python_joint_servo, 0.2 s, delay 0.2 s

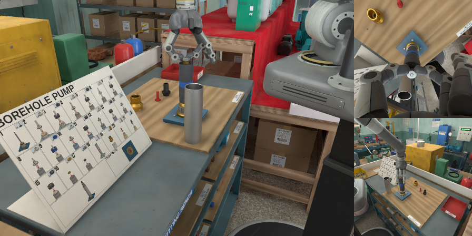R joints -47 18 -31 119 -3 54 110, 487 142 250, -1 -2 -100, -44 -90 2, 10, tips 0 -20 155, 30 101 173, 0 13 157, -30 95 176. Torso joints 880. Base. Camera -238 860 546, 65 -60 -47, -68 -73 0
arm.servo_j([-0.818, 0.322, -0.548, 2.072, -0.047, 0.950, 1.921])
arm.gripper.move(0.010)
arm.move_thumb(0.000, -0.020, 0.155)
arm.move_index(0.030, 0.101, 0.173)
arm.move_middle(0.000, 0.013, 0.157)
arm.move_ring(-0.030, 0.095, 0.176)
torso.move(0.880)
base.move(0.000, 0.000, 0.000)

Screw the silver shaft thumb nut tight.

arm.servo_j([-0.896, 0.337, -0.634, 2.077, -0.001, 0.972, 2.317])
arm.gripper.move(0.000)
arm.move_thumb(0.000, -0.010, 0.153)
arm.move_index(0.030, 0.096, 0.175)
arm.move_middle(0.000, -0.002, 0.152)
arm.move_ring(-0.030, 0.094, 0.176)
